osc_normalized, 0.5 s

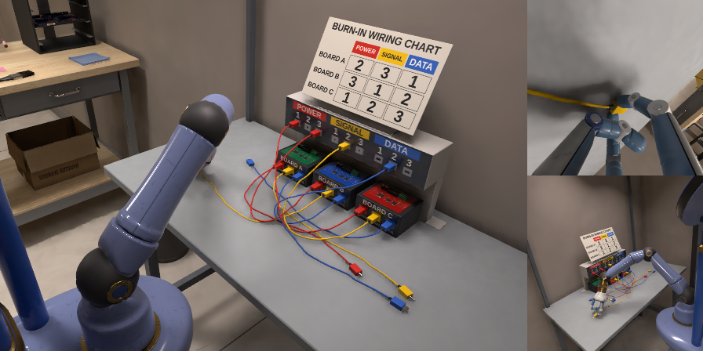R 498 370 874, -5 52 -85, -8 85 53, 22, tips 0 28 101, 14 4 144, -14 4 144. Base. Camera -133 -618 1569, 59 61 -53, 73 -68 3

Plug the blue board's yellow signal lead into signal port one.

[0.001, -0.095, 0.504, 0.013, -0.006, -0.304, 0.89, 0.000, 0.000, 0.000, 0.000, 0.000, 0.000, 0.000, 0.000, 0.000, 0.000, 0.000, 0.000]
